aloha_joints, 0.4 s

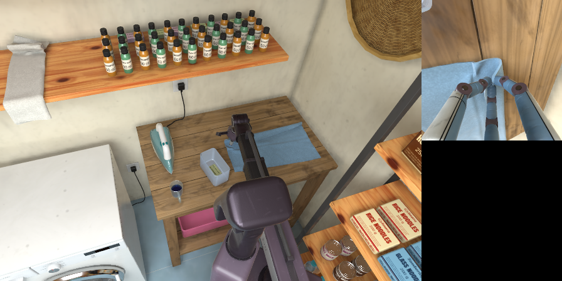R joints -36 128 121 -1 -71 29, 677 443 59, 28 17 -95, 95 10 29, 5, tips 0 -9 149, 10 6 150, -9 5 149. Torso joints 652. Camera -288 156 1250, 59 25 -77, 44 -90 4
[-0.623, 0.128, 0.121, -0.025, -1.243, 0.502, 0.03, 0.000, -0.009, 0.149, 0.010, 0.006, 0.150, -0.009, 0.005, 0.149, 0.652]

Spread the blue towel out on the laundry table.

[-0.648, 0.142, 0.136, -0.017, -1.079, 0.525, 0.36, 0.000, 0.030, 0.119, -0.032, -0.018, 0.104, 0.031, -0.018, 0.105, 0.651]
